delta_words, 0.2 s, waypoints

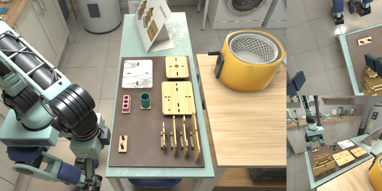R -159 633 252, 0 100 0, 3 0 100, 138. Base. Camera 953, -4 79 61, 100 5 0

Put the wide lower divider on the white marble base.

R left 1 tipaway 0 B513490501
